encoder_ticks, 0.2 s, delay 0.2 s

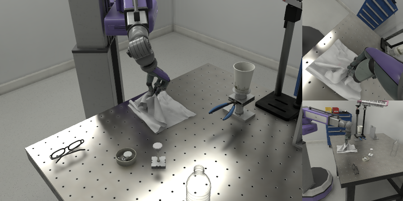R joints 79 81 83 20 -92 -119, 191 -497 96, -19 -15 -97, 76 60 -24, 0, tips 15 39 122, 24 48 119, 6 49 123, -8 29 64, -17 31 57. Torso joints 709. Camera 336 -1621 805, -12 83 -55, 99 11 -5
2949,2966,83,2278,1002,694,0,15,39,122,24,48,119,6,49,123,-8,29,64,-17,31,57,709

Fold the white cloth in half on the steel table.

2904,2921,72,2280,1066,720,1,23,83,90,16,28,107,3,25,107,-8,29,63,-17,31,57,709
